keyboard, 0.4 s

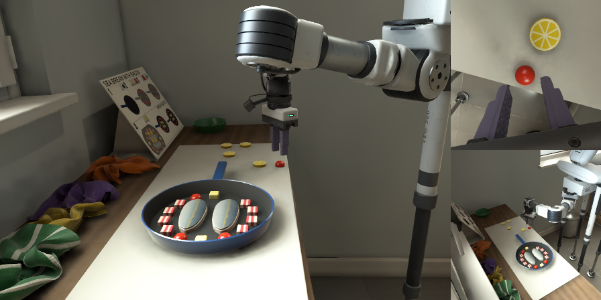R 133 328 972, 0 100 0, -41 0 91, 34. Base. Camera 391, -2 31 95, 100 6 0

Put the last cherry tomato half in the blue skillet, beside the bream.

> f32 z9
